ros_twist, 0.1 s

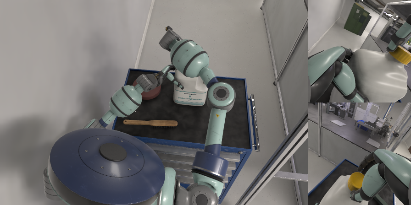R 689 -180 272, 25 -7 -97, 13 -99 10, 54, tips 15 13 124, 21 81 125, 4 82 125, -12 83 122. L 685 -129 163, 15 -87 -47, -99 -17 0, 96, tips 15 26 116, 21 -118 117, 4 -119 118, -13 -120 114. Camera -211 -143 1122, 60 11 -80, 14 -99 -2

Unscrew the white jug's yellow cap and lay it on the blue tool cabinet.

right_twist: {linear: {x: -0.001, y: 0.004, z: -0.006}, angular: {x: -0.02, y: 0.01, z: -0.03}}
right_gripper: {position: 0.035}
right_thumb: {thumb_x: 0.000, thumb_y: 0.029, thumb_z: 0.000}
right_index: {index_x: 0.000, index_y: -0.034, index_z: 0.000}
right_middle: {middle_x: 0.000, middle_y: -0.033, middle_z: 0.000}
right_ring: {ring_x: 0.000, ring_y: -0.033, ring_z: 0.000}
left_twist: {linear: {x: 0.000, y: -0.004, z: -0.001}, angular: {x: 0.00, y: 0.00, z: 0.00}}
left_gripper: {position: 0.096}
left_thumb: {thumb_x: 0.000, thumb_y: 0.000, thumb_z: 0.000}
left_index: {index_x: 0.000, index_y: 0.000, index_z: 0.000}
left_middle: {middle_x: 0.000, middle_y: -0.016, middle_z: -0.014}
left_ring: {ring_x: 0.000, ring_y: 0.000, ring_z: 0.000}
